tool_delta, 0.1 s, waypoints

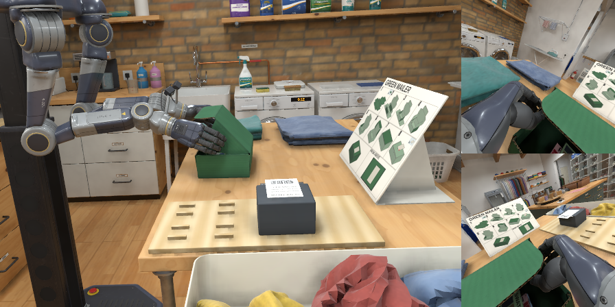R -56 305 1207, 76 52 40, 52 -12 -84, 36, tips 15 23 124, 20 76 124, 4 71 126, -12 71 122, -27 73 110. L -49 303 1425, 74 51 -43, -56 12 -82, 0, tips 19 -41 123, 21 -58 126, 4 -53 127, -12 -46 121, -27 -49 110. Base. Camera 1283, -1 28 96, 100 5 0

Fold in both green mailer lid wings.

R494495490499500500499t500500500i501496502m500500500r500499500l500501500 L498502502499500500500t498489496i500509497m500506497r500500500l500500500 B500500500
